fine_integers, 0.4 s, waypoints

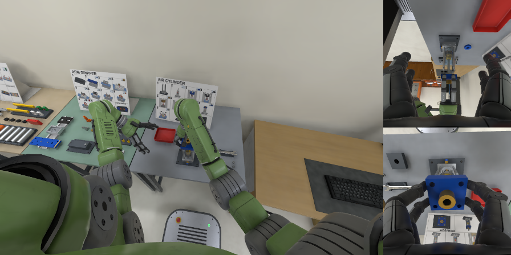R 459 82 193, 0 0 -100, 0 100 0, 62, tips 18 -39 146, 18 39 146, -18 39 146, -18 -39 147. L 449 281 201, 0 -65 -76, 100 0 0, 126, tips 18 74 147, 18 -74 147, -18 -74 147, -18 74 147. Base. Camera 106 13 826, 58 8 -81, 14 -99 0
45862,8219,19314,18,31378,44,6222,1841,-3929,14638,1842,3893,14648,-1842,3884,14631,-1842,-3927,14651,44937,28088,20133,18179,18134,-6673,12610,1843,7400,14657,1842,-7407,14654,-1842,-7407,14654,-1842,7407,14654,0,0,0

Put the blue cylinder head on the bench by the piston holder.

45814,8178,20801,25,31385,32,4733,1841,-2288,14343,1842,1397,14150,-1842,1240,14038,-1842,-1335,14104,44927,28090,20139,18177,18133,-6678,12610,1843,7401,14657,1842,-7407,14654,-1842,-7407,14654,-1842,7409,14653,-1,5,2
